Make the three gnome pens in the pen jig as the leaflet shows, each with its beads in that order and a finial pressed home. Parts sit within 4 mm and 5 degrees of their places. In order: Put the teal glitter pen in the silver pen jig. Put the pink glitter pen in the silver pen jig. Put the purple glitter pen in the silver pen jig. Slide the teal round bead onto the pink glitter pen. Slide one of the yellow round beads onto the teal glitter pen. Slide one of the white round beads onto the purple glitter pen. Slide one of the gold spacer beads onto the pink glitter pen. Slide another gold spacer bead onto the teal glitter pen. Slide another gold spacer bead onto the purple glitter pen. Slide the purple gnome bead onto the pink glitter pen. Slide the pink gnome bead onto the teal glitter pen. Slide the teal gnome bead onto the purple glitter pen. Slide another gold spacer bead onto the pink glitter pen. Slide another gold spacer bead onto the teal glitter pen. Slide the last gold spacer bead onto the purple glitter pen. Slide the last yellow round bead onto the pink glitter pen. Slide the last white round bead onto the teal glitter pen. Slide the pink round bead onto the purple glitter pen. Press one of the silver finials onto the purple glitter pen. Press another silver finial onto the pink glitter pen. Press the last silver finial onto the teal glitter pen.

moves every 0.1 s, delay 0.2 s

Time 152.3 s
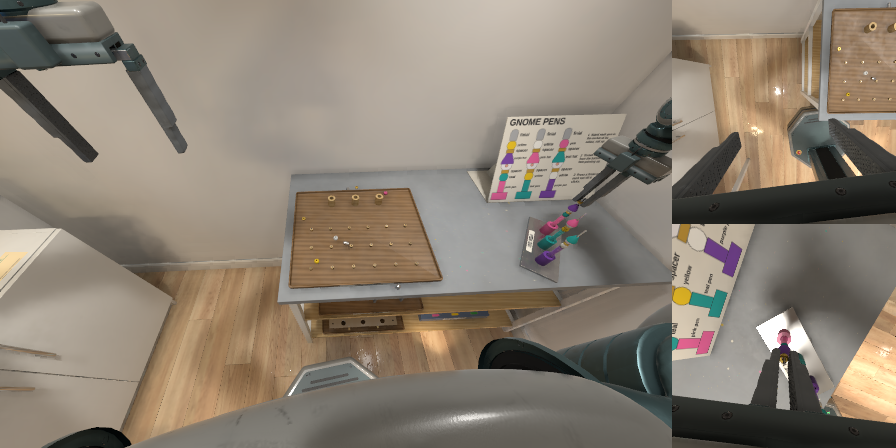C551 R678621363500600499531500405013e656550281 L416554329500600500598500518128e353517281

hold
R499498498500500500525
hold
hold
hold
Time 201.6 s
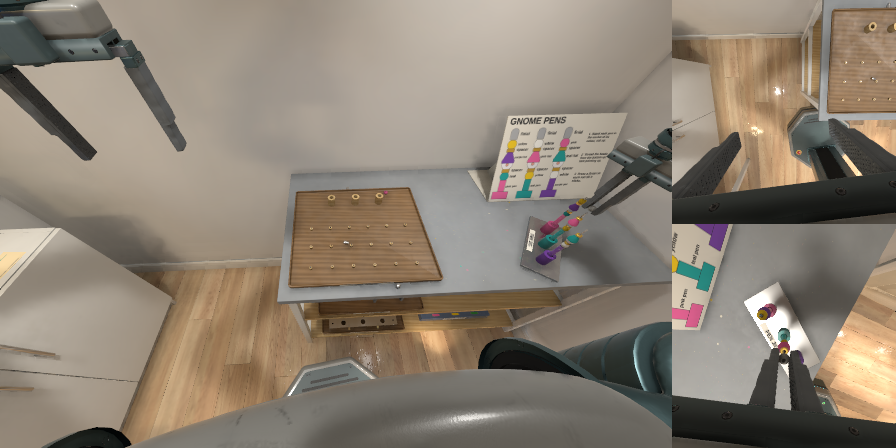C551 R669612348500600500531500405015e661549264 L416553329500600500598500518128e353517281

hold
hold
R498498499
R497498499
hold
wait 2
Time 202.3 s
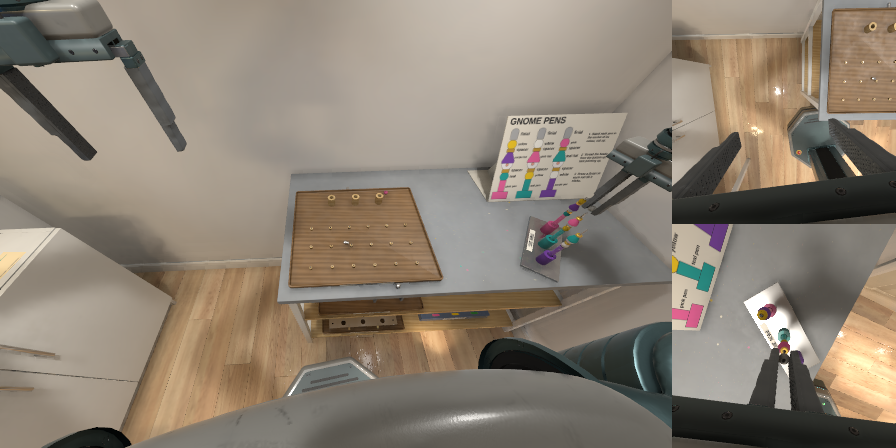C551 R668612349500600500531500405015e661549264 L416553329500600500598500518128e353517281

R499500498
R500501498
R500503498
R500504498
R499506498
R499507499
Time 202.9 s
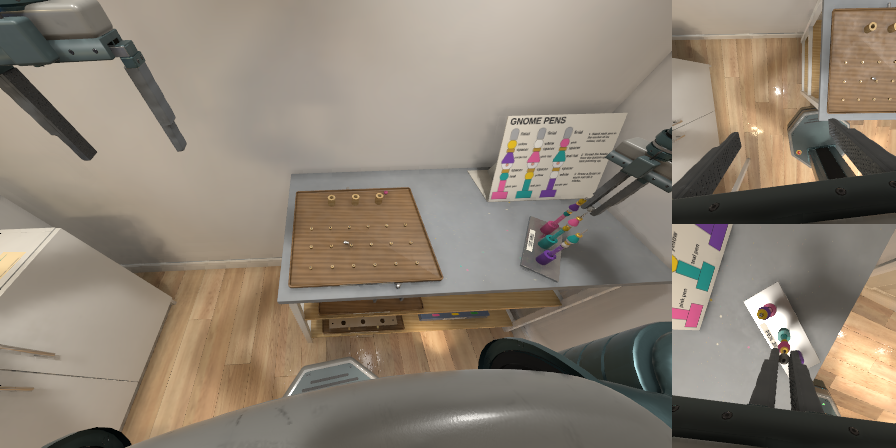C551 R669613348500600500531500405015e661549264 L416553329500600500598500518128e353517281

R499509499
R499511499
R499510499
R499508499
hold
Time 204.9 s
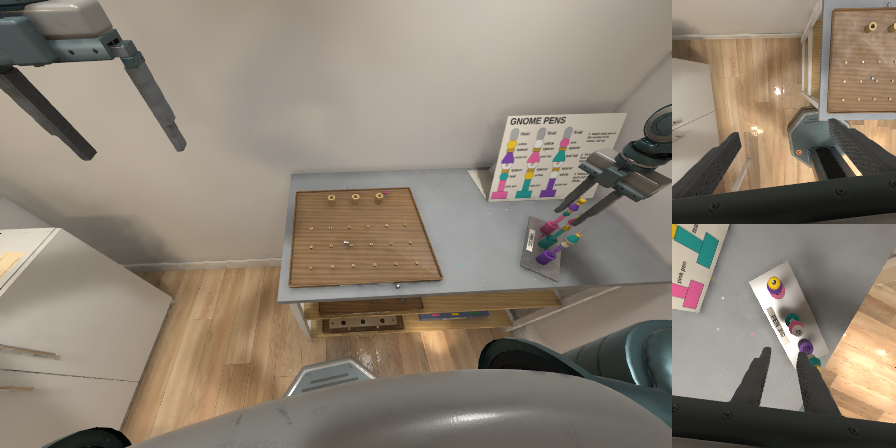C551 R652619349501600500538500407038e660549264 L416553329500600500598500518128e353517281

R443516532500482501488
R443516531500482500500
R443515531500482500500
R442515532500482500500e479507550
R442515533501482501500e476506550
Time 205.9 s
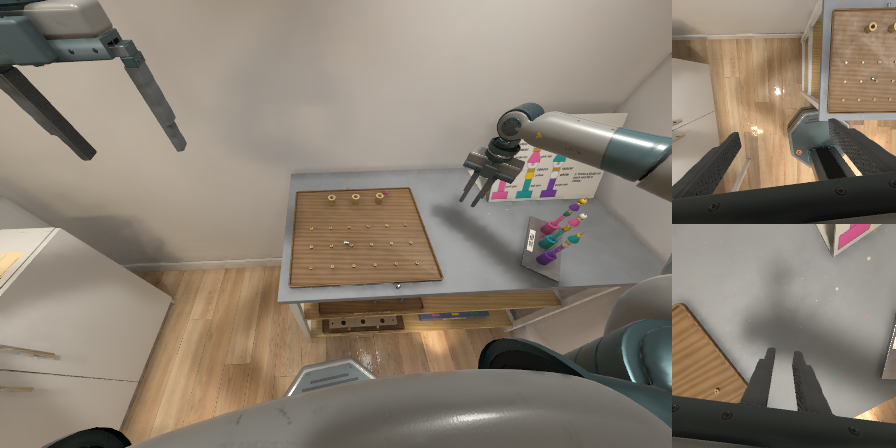C551 R598635380500600499583499445026e643556306 L416553329500600500598500518128e353516280

R444514532501483500500
R443515533501483501500
R443515533501482501500e451508543
R443515533501482500500e448509540
R443514533501482500500e444511538
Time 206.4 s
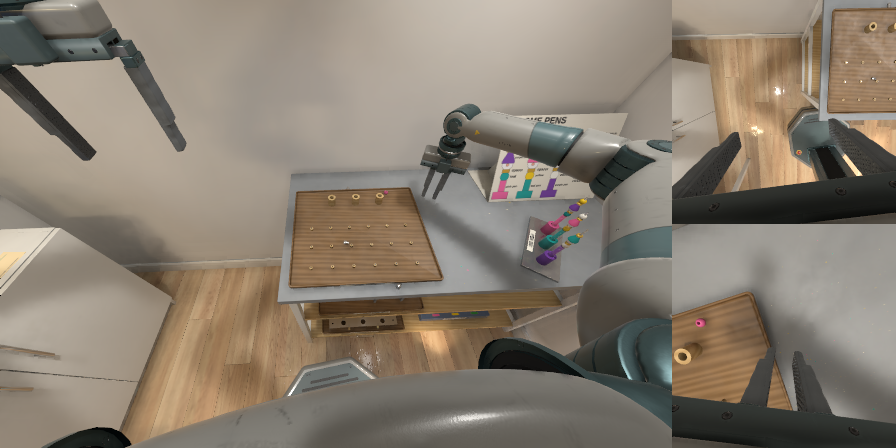C551 R575642394500600499594500467026e624562325 L416553329500600500598500518128e353516280

R444515531501483500500e442513535
R448515529501484500500
R459512522501487500500
R471508515501490500500
R485504508
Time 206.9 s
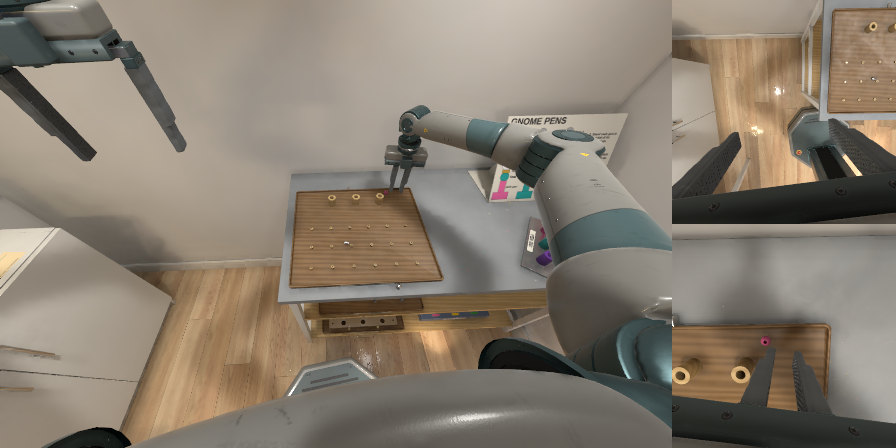C551 R551649408500600499600500493026e601566340 L416553329500600500598500518128e353516280

hold
R500499500
hold
hold
hold
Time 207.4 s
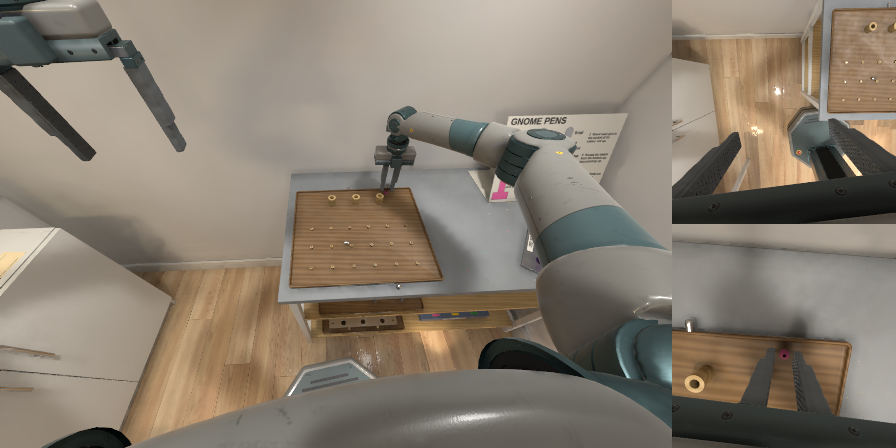C551 R547650410500600500600500497026e596567342 L416553329500600500598500518128e353516280

hold
hold
R501499499
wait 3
R500505498
R500511498
R500515498
R500513498
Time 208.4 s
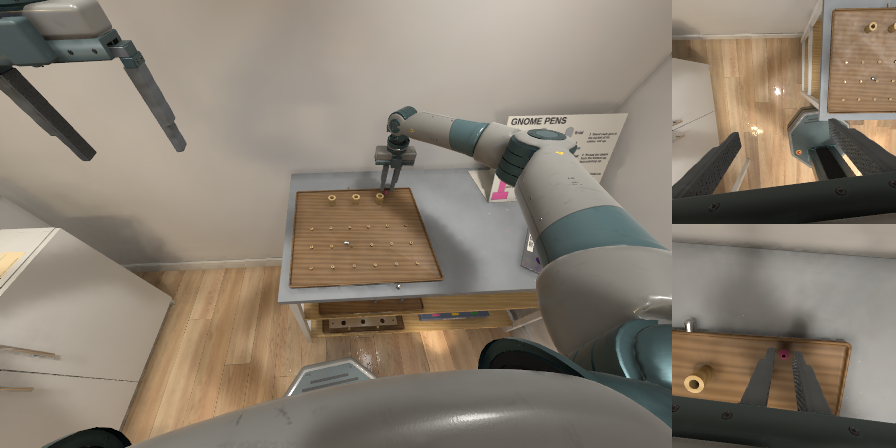C551 R548652410500600500600500497026e596568342 L416553329500600500598500518128e353516280

R500508498
hold
hold
R501499499500500500486
hold
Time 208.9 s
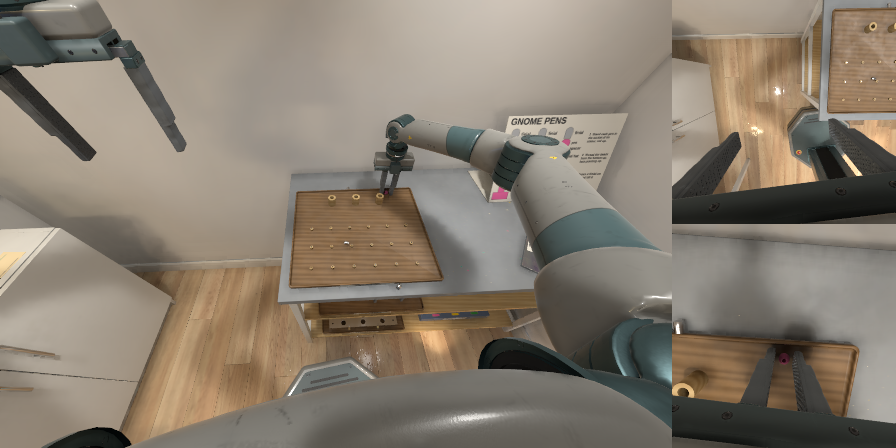C551 R548656410500600500600500497026e595570341 L416553329500600500598500518128e353516280

hold
R500499499
R500498499
R499493499
R499487498
R500483498
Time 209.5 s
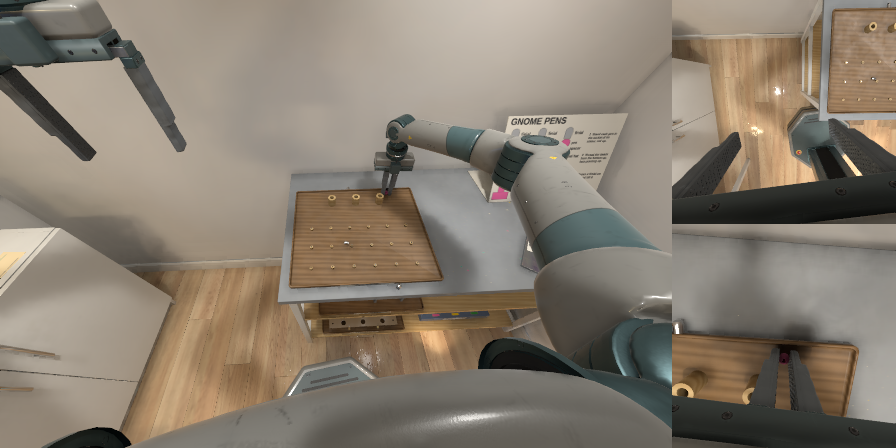C551 R547655410500600500600500497014e595570341 L416553329500600500598500518128e353516280

R501484498
R501488499
hold
hold
hold
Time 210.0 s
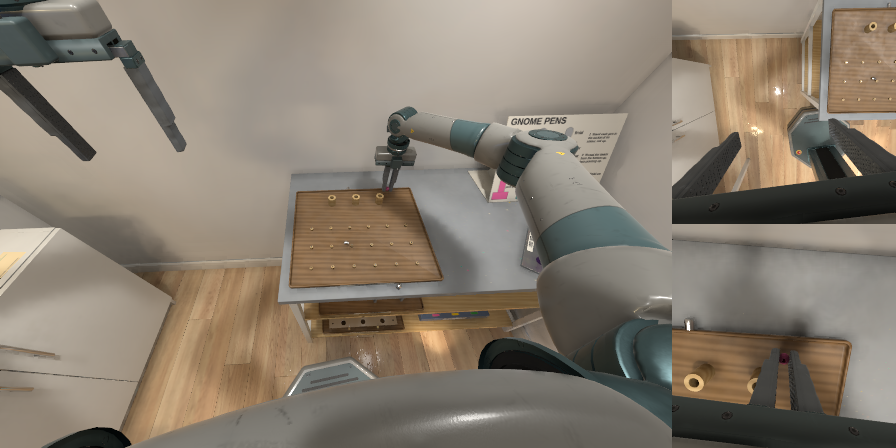C551 R548650410500600500600500497014e597567341 L416553329500600500598500518128e353516280

R507496494500502500500
R515493488500505500500
R530487479500510500500
R542483471500514500500
R551480466500516500500
R554479464500517500500
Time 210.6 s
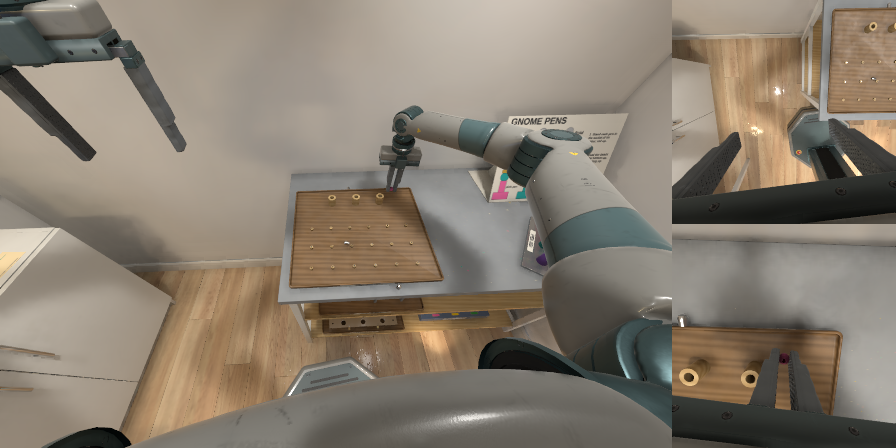C551 R555647405500600500599500489014e608565336 L416553329500600500598500518128e354516280

R554479463500518500500
R553478463499518500500
R553478463499518501500
R553479463499518501500
R554480463499519500500
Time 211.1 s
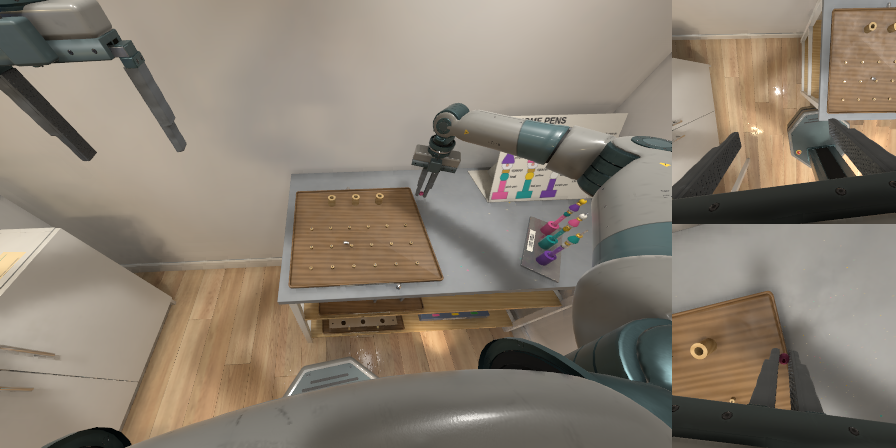C551 R581637388500600501592500460014e631559319 L416553329500600500598500518128e353516280

R554480462499518500500
R554480462499518500500
R553480461499518500500
R551480461499518500500
R550479462500518499500
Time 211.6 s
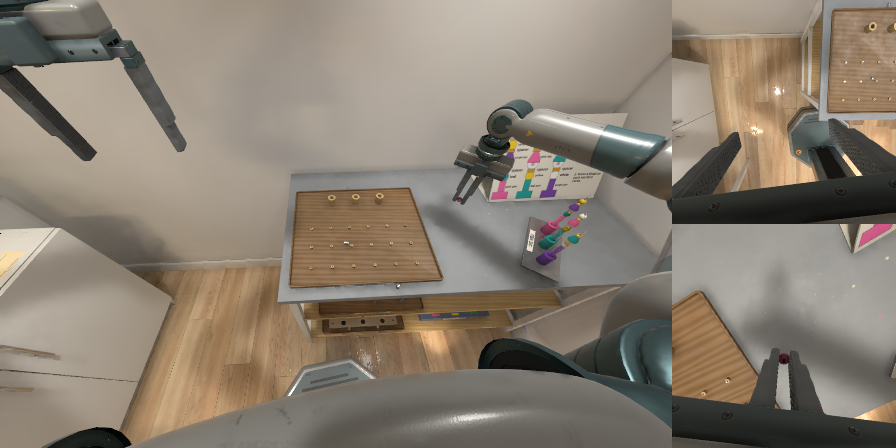C551 R603630373500600500578500438014e648555297 L416553329500600500598500518128e353517280

R551479462500518499500
R552479462499518500500
R553479463499518500500
R552478464499518500500
R552478463500518500500
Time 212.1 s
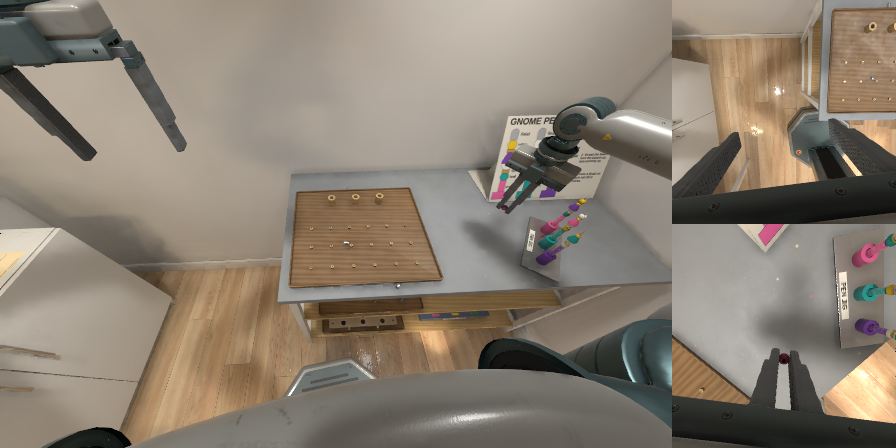C551 R626621356500600500557500418014e658550274 L416553329500600500598500518128e353517281

R552478462500518500500e509497456
R552479463500517499500e507499458
R549482465499516499500e505501465
R537491474499512500500
R522501483500508500500
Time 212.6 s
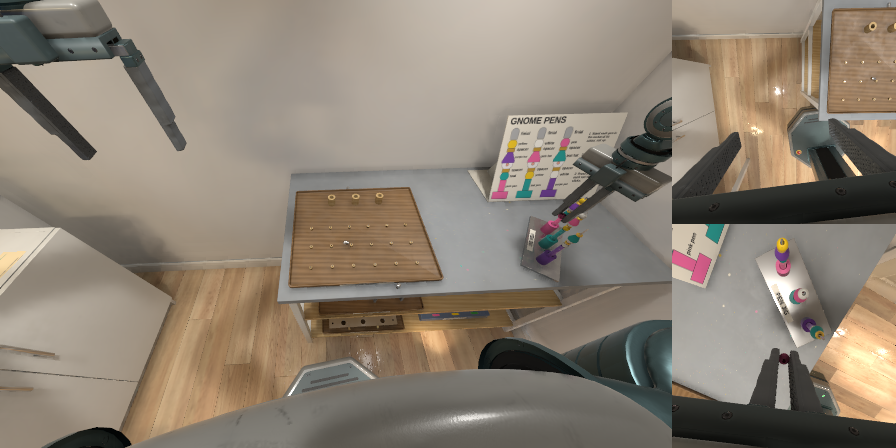C551 R650611340500600500532500405014e662548253 L416553329500600500598500518128e353516281

R509505492
R503503496
hold
hold
hold
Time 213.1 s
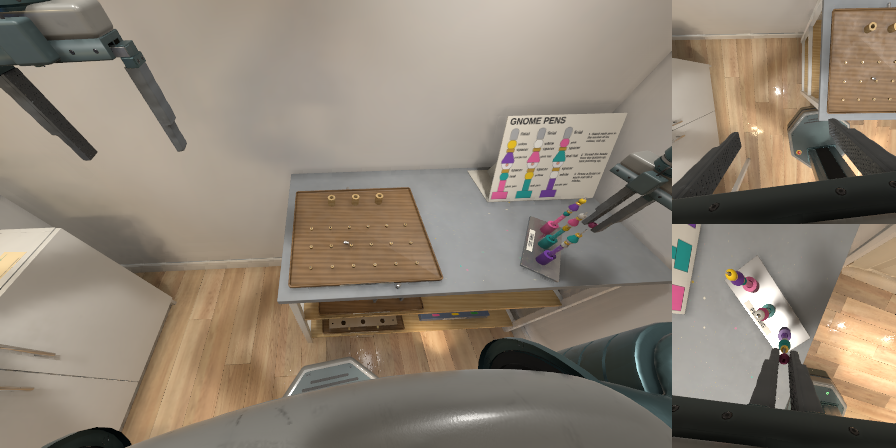C551 R659612334500600500523500403014e662548249 L416553329500600500598500518128e353517281

hold
hold
R498498499
hold
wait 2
R499500499
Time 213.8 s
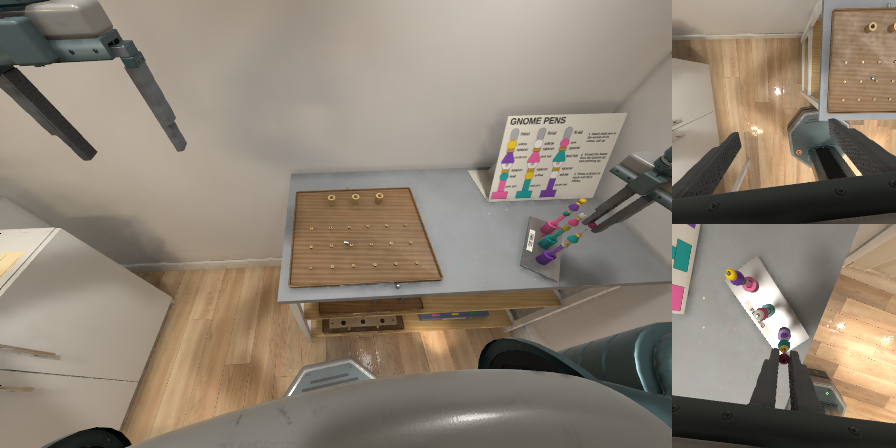C551 R658612334500600500523500403014e662548249 L416553329500600500598500518128e353517281

R499502500
R500504500
R500505500
R500507499
R500509499
R500510498
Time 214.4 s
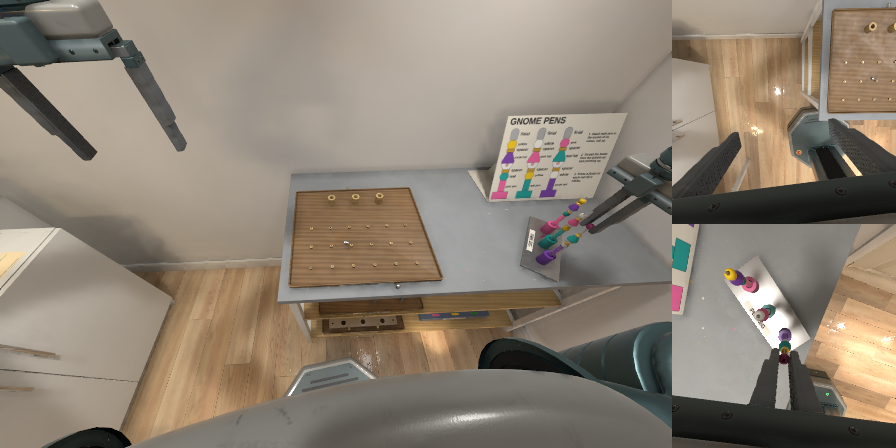C551 R658614334500600500523500403014e662548249 L416553329500600500598500518128e353517281

R499510499
R499509499
R499507499
R499504499
hold
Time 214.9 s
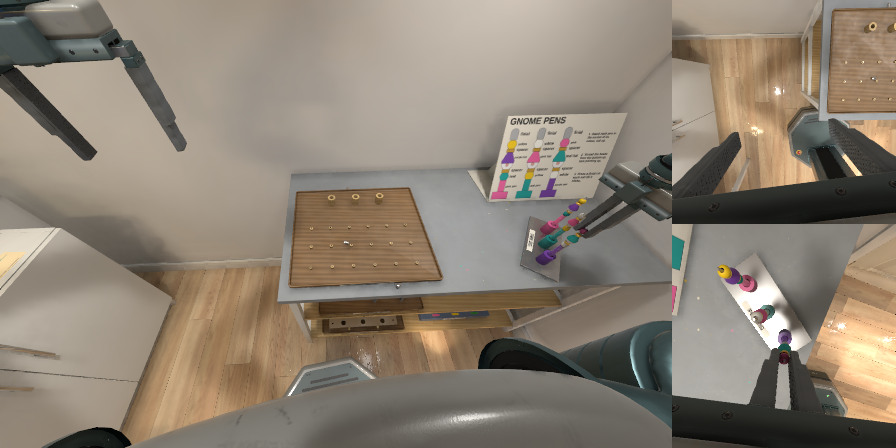C551 R659619334500600500523500403014e662548249 L416553329500600500598500518128e353517281

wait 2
R498498497
R498499496
hold
R499499498500500500524
hold
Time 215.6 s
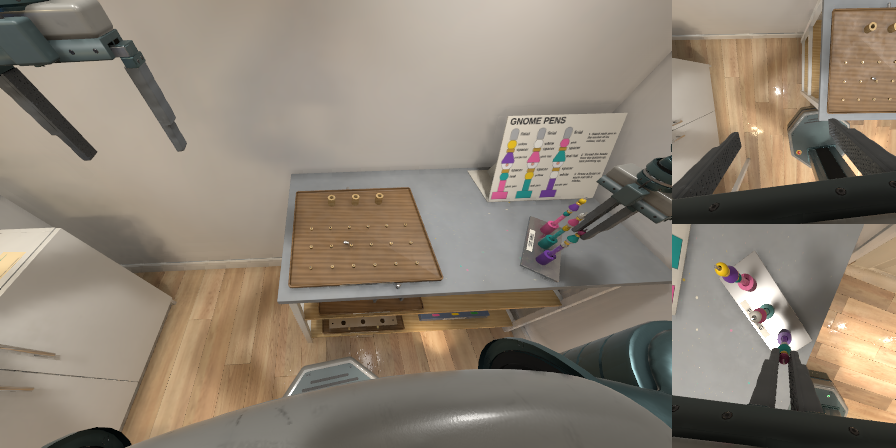C551 R658619334500600500523500403014e662548248 L416553329500600500598500518128e353517281

hold
hold
R497498498
R491497497
R482498496500500499500
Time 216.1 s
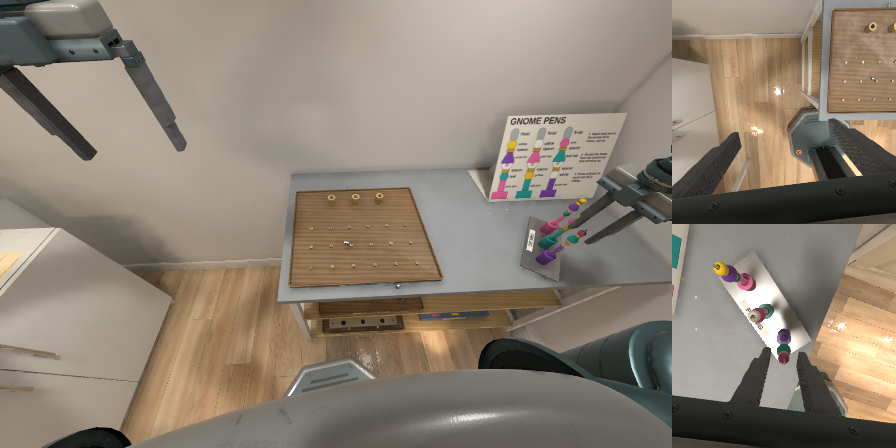C551 R658619334500600500523500403038e662548248 L416553329500600500598500518128e353517281

R466501497500502497500
R453505500500503494500
R444508504499505492500
R441510507499505490500
R440512508500506490500
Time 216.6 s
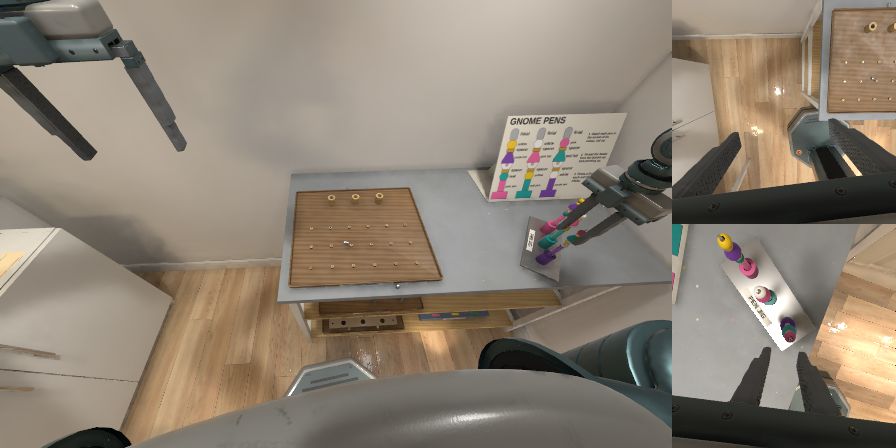C551 R645621334505600500521499402038e662548252 L416553330500600500598500518128e353517281

R439512508500506490500
R439511507500506490500
R438510507500506490486
R438511506500506490500e474511573
R439511506500506490500
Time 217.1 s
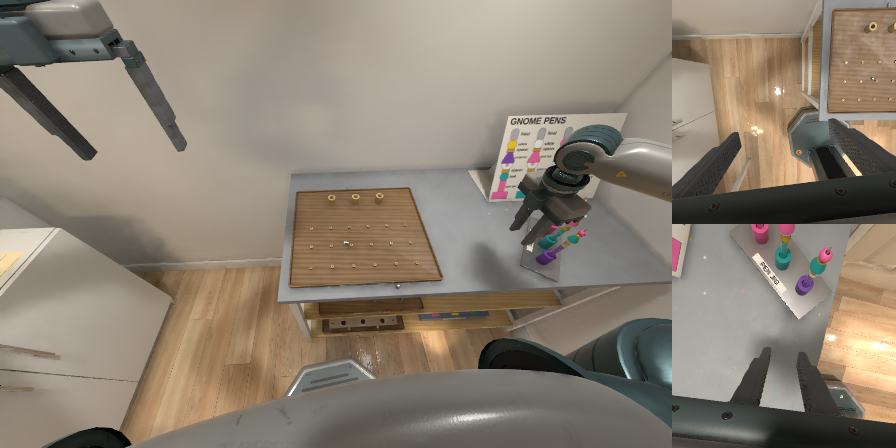C551 R618626337521598498511495401038e657552277 L416553329500600500598500518128e353516281

R440510505500506489500
R440511504499506489500
R439512504499506490500e445515574
R439513505500506490500e437508572
R438512505500506490500e430495570
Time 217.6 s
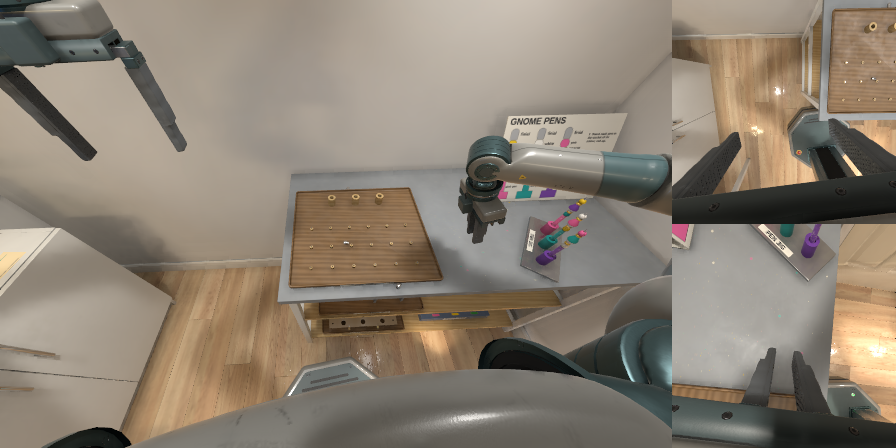C551 R591632340537593495501494400024e639558311 L416553329500600500598500518128e353517281

R438511504500506490500e423485566
R438510505500506489500e415480561
R440510506500506489500e409479553
R439511507500506490500e406482544
R439511507500506490500e407489534
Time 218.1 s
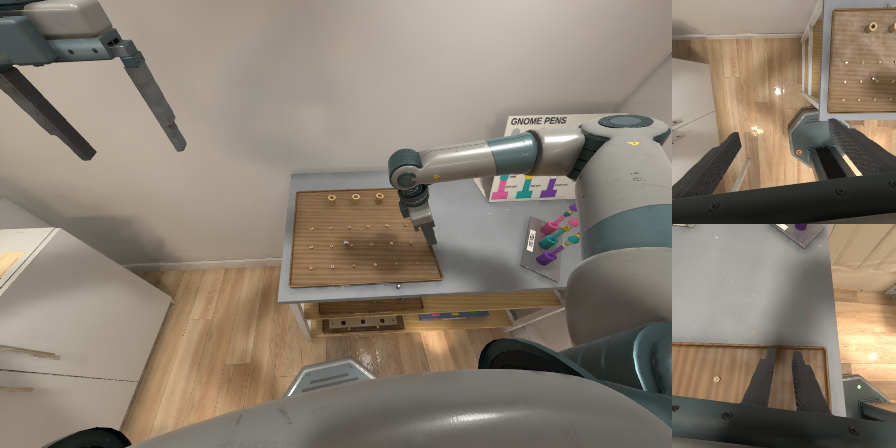C551 R563637343552585490490494401024e604553340 L416553329500600500598500518128e353516280

R439512508500506490500e412504524
R439511507500505490500e411507517
R439511508500505490500e410508509
R439511509501505490500e413513503
R441509508501506491500e420519496
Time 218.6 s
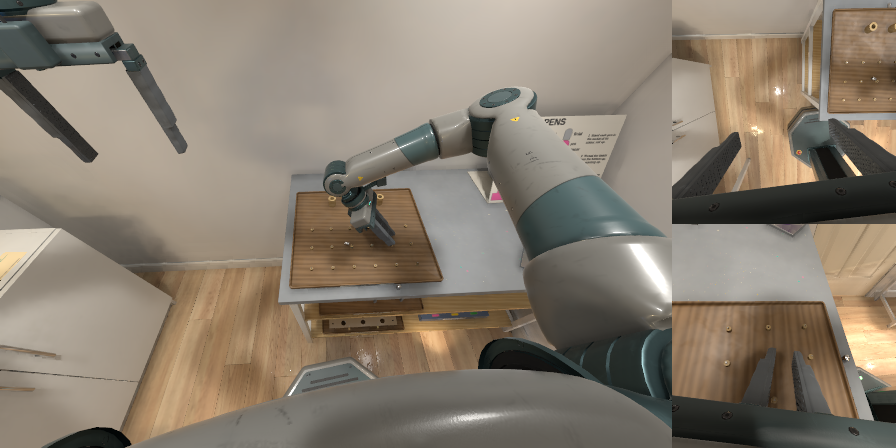C551 R535644347565575484480496402024e562553351 L416554329500600500598500518128e353517280

R445511504500505491500e425527491
R457507502500504493500e438516489
R470506501500502495500e452508489
R485502502501501498500e472500493
hold
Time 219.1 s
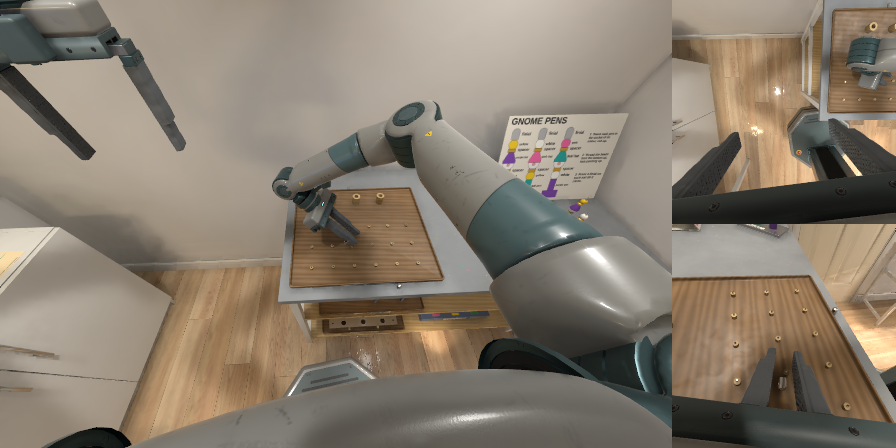C551 R511647350573564477471499404024e531559348 L416553329500600500598500518128e354516280

hold
hold
hold
hold
hold
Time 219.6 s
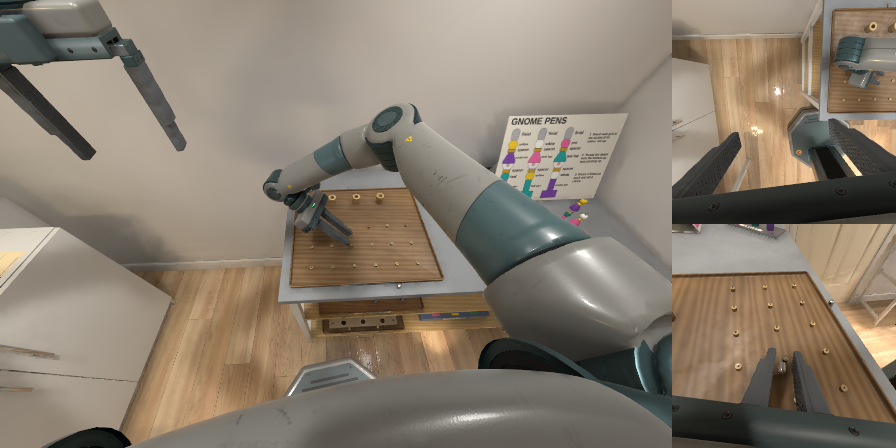C551 R508648350574563478471500404024e528559347 L416553329500600500598500518128e354516280

R502499499
R503500499
hold
hold
hold
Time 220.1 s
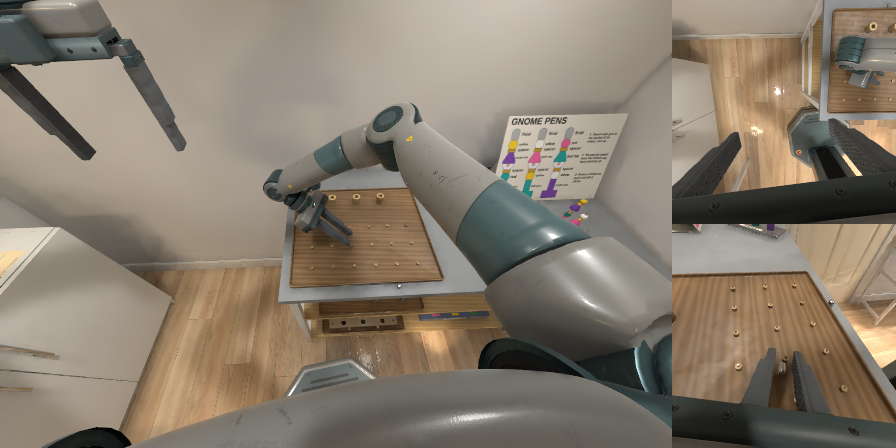C551 R509648350574564478471500404024e529559347 L416553329500600500598500518128e354516280

R502505498500498500500
R502511498500497500500
R502514498
R501513499
R501508499
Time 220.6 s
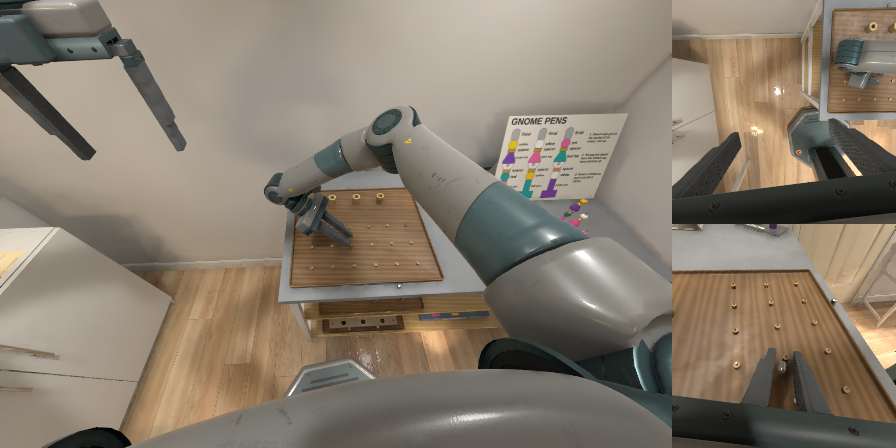C551 R509651350575563479473500404024e528561347 L416553329500600500598500518128e354516280

hold
R501500499
R501500499500500500476
hold
hold
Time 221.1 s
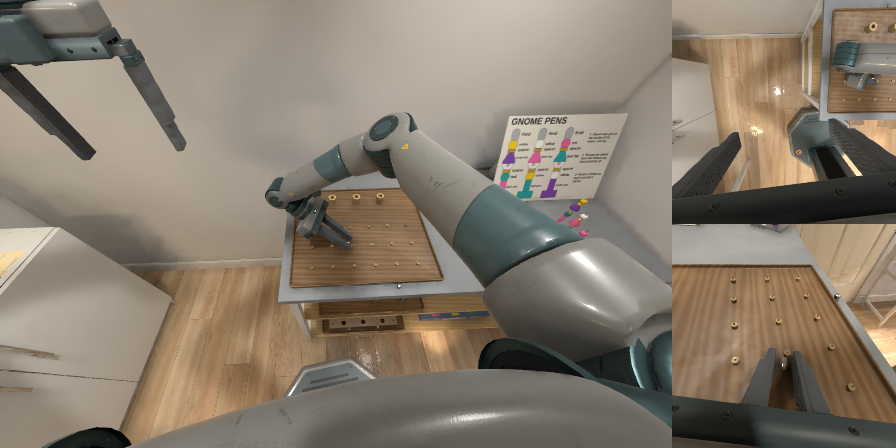C551 R509654350575563479473500404012e527563347 L416553329500600500598500518128e354516280

R501499499
R501498499
R502494499
R502488499
R502484499
R501483498
